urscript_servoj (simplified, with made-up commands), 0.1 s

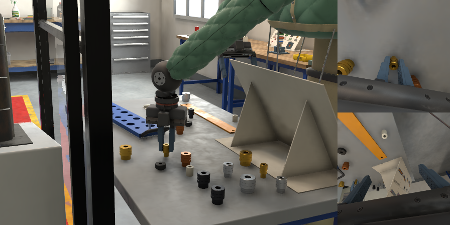R joints 15 37 -59 142 35 -77 -2, 378 25 181, 12 56 -82, -98 21 0, 110. L joints 85 37 -126 89 -95 50 -73, 776 258 31, 0 0 -100, -79 61 0, 19. Torso joints 896. Base. Camera 1263 1331 462, -40 -88 -27, -91 41 1
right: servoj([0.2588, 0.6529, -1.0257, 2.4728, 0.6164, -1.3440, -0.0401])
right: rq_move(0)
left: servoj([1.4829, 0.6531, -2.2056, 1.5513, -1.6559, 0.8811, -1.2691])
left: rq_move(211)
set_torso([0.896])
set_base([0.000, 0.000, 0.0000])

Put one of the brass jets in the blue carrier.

right: servoj([0.2848, 0.6460, -1.0095, 2.4431, 0.6336, -1.4197, 0.0088])
right: rq_move(89)
left: servoj([1.5211, 0.6740, -2.1965, 1.5931, -1.6480, 0.9146, -1.2622])
left: rq_move(230)
set_base([0.000, 0.000, 0.0001])
